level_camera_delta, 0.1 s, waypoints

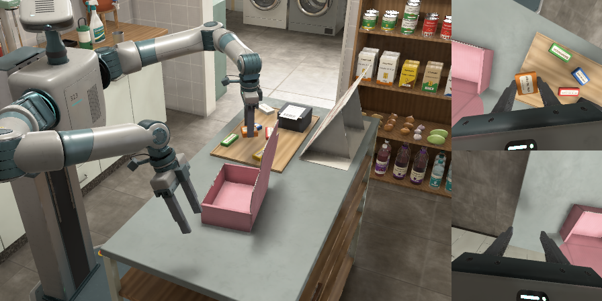R -103 811 973, 33 94 -11, 29 0 96, 75. L 74 854 1529, 0 100 1, -11 -1 99, 54. Base. Camera 992, -1 52 85, 100 1 0

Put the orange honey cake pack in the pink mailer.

R500500500500500500500 L483501403500530501490 B500500500
